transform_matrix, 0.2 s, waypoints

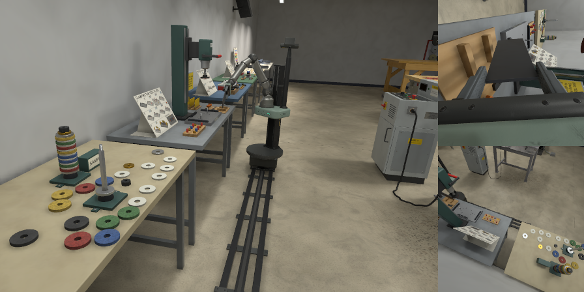R 620 -41 119, 77 53 -34, 28 19 94, 76. Base. Camera 2646 2011 601, -65 -68 -33, -73 68 3
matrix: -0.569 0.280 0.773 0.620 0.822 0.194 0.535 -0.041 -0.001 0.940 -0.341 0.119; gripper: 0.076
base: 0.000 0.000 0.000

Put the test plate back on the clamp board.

matrix: -0.568 0.249 0.784 0.619 0.823 0.173 0.541 -0.042 -0.001 0.953 -0.303 0.104; gripper: 0.066
